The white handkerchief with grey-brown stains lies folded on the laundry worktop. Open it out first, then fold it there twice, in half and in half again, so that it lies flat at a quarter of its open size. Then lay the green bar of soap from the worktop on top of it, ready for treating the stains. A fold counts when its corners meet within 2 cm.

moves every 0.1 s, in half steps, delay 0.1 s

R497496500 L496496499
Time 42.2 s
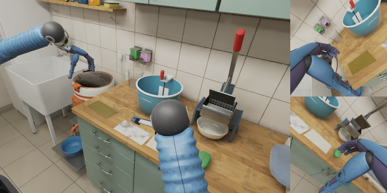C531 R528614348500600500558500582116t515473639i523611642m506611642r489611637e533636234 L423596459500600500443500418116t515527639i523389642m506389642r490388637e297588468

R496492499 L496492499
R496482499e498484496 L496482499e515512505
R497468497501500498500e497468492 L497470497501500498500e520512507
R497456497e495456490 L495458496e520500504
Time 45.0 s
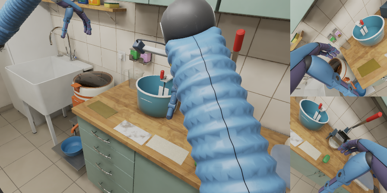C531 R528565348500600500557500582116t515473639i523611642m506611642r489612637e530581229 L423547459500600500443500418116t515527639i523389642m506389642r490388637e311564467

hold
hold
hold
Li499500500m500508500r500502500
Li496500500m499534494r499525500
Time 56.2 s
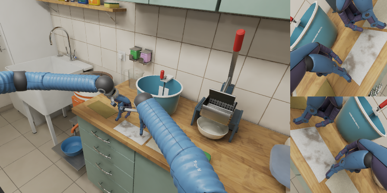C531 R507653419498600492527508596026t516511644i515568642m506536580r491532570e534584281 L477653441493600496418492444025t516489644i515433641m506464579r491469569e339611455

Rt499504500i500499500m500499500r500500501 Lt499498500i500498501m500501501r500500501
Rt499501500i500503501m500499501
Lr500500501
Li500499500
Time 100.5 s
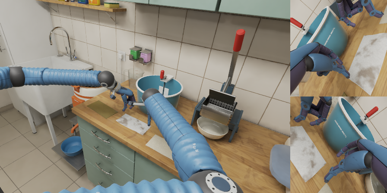C531 R518648434502600507525493597046t515499643i515585642m506534581r491531570e533579288 L482651462505600504408506461013t516479644i515436642m506465580r492468571e334606458

R524480460496492502500t500489500i500511500e505488470 L501502487499538504500
R523482459497494500500t500488498i500510500e505486467 L501500487499538504500
R523482459497494500500t500488497i500510500 L501500487499538504500
R523482459497494500500t500490497i500510500 L501500487499538504500
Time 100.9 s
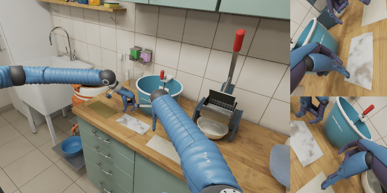C531 R524645426502600505520495598068t515484642i515600642m506534580r491531570e534576279 L483653459502600503401502488013t516479644i515436642m506465580r492468571e335604459

R524482460497494500500t500493498i500508500 L501502487499540504500
R524482460496494502500 L501502487499538504500
R524480460496492502500 L501502487499538504500e529504491
R524480460497492500500 L501500487499538504500e532502491
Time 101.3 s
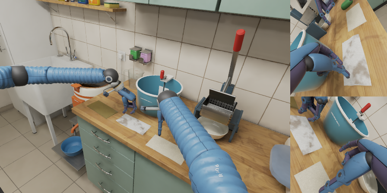C531 R529642417501600503515497599084t515474639i515611642m506534580r491531570e535574270 L483654456499600502401499517013t516479644i515436642m506465580r492468571e338604458

R523482459497494500500 L501500487499538504500e535504488
R520482465497496500500 L499500489499534504500e533506486
R515484473499496502500 L499500492500526503500e529504488
R507490482499496502500 L498500493500516503500
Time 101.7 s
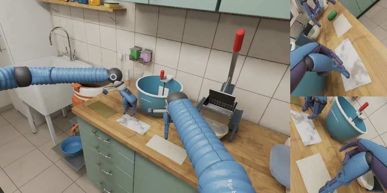C531 R535639409500600501511499599084t515474639i515611642m506534580r491531570e535573262 L484655454497600503410496543013t516479644i515436642m506465580r492468571e344605456

R502494491 L497498497499508502500
L497496500500502500500
hold
hold
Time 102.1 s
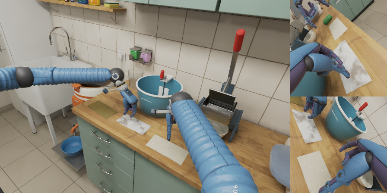C531 R536638406500600500509500600084t515474639i515611642m506534580r491531570e535573260 L484655453496600503414495550013t516479644i515436642m506465580r492468571e345605455

L498510499500498500500
L501526498498496499500
L501534498
L500530500
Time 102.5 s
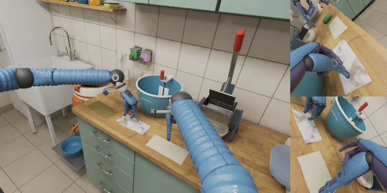C531 R536638406500600500509500600084t515474639i515611642m506534580r491531570e535573260 L485658453496600502413495549013t516479644i515436642m506465580r492468571e346606455

L498518499
hold
hold
hold
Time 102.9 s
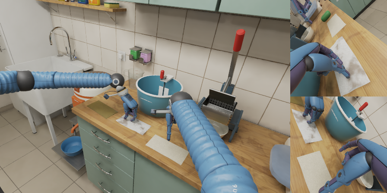C531 R536638406500600500509500600084t515474639i515611642m506534580r491531570e535573261 L485663453496600502413496548013t516479644i515436642m506465580r492468571e346609454

hold
L497498500
L497500500
hold
L496500499
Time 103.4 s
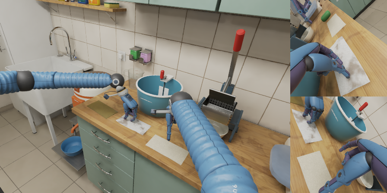C531 R536638406500600500509500600084t515474639i515611642m506534580r491531570e535573261 L485663453496600502413496548013t516479644i515436642m506465580r492468571e346609454

L495502496500494500500
L494502489500486500500
L489502482500478500500
L486502477500468500500
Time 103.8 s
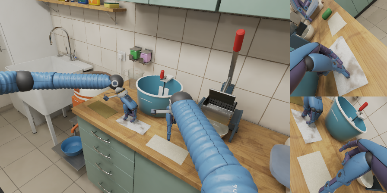C531 R536638406500600500509500600084t515474639i515611642m506534580r491531570e535573260 L484664451496600502409496542013t516479644i515436642m506465580r492468571e345610454

L484502473500464500500t498503500m501500501
L487502470500462500500
L488502468500462500500t498503500
L491502468500462500500
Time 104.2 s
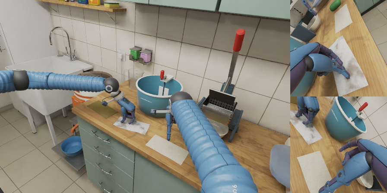C531 R536638406500600500509500600084t515474639i515611642m506534580r491531570e535573260 L482664446495600501402495517015t516481644i515436642m506466580r492468571e339610456

L493502468500462500500
L495502466500462500500
L496504468501462498500t498501500
L499504467501462498500
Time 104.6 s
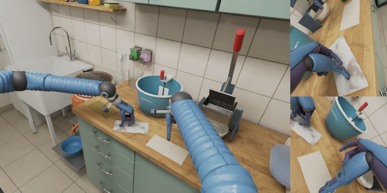C531 R536638406500600500509500600084t515474639i515611642m506534580r491531570e535573261 L481665439495600500401495489015t516482644i515437642m506466580r492468571e338611456

L502502467500464500500t497501500i500499501
L505502467500464500500
L506504468500462500500
L508504470500462500500
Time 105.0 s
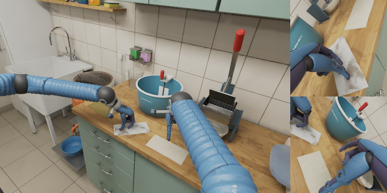C531 R536638406500600500509500600084t515474639i515611642m506534580r491531570e535573261 L482665433496600499407496462015t515482644i515437642m506466580r492468571e341614454

L511502469500462500500t497500500
L512502471500462500500i500498501
L515504471502462501500i500498500
L515504473502462501500
